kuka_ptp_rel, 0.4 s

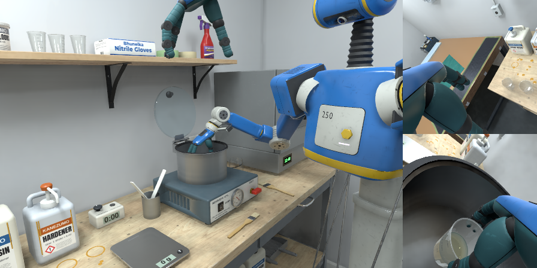R joints -21 40 36 124 56 -81 -5, 378 -483 190, 0 0 -100, 100 -1 0, 63, tips 15 6 124, 21 83 125, 4 84 125. L joints 112 56 -68 85 86 -91 54, 604 99 598, 0 0 -100, -100 0 0, 96, tips 15 12 123, 21 -106 124, 4 -106 125. Torso joints 796. Base. Camera 795 573 549, -36 -91 -21, -93 38 -4

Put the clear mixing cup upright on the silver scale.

R: PTP_REL {A1 0.19, A2 0.21, A3 0.06, A4 -0.02, A5 0.10, A6 -0.19, A7 0.16}
R: GRIP(47.8)
